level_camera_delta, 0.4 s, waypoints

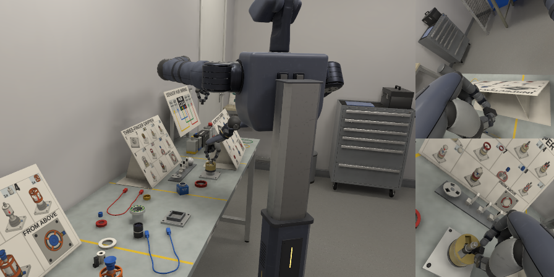R 33 539 1597, -3 100 0, -95 -3 30, 7, tips 15 32 124, 16 62 125, 7 45 63, -10 43 56, -22 42 51. L -22 262 1775, 0 100 0, -91 0 -42, 1, tips 16 -35 124, 16 -57 125, 6 -45 63, -10 -43 55, -22 -42 51. Base. Camera 632, 1 26 96, 100 -2 0

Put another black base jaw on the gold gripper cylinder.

R500475500499499499509t500494501i499506500m500498509r500498504l501498507 L510540460500500500499t501491497i501510497m500500500r500500500l500500500 B500500500
